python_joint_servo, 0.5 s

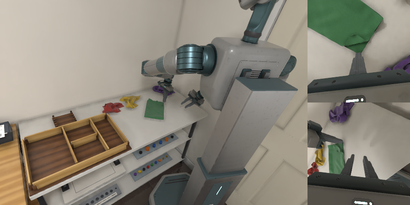R joints 0 9 -31 117 9 -76 -111, 494 -29 79, 47 33 -82, -43 -72 -54, 34. L joints 61 15 -95 62 70 -67 -15, 653 94 18, 0 -1 -100, 92 38 0, 0. Torso joints 919. Base. Camera -566 563 855, 79 -24 -56, -21 -97 12
right.servo_j([-0.002, 0.165, -0.537, 2.036, 0.155, -1.330, -1.932])
right.gripper.move(0.034)
left.servo_j([1.070, 0.266, -1.652, 1.091, 1.219, -1.165, -0.260])
left.gripper.move(0.000)
torso.move(0.919)
base.move(0.000, 0.000, 0.000)

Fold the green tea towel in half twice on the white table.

right.servo_j([-0.002, 0.165, -0.537, 2.035, 0.155, -1.328, -1.932])
left.servo_j([1.133, 0.347, -1.656, 1.230, 1.245, -1.214, -0.217])
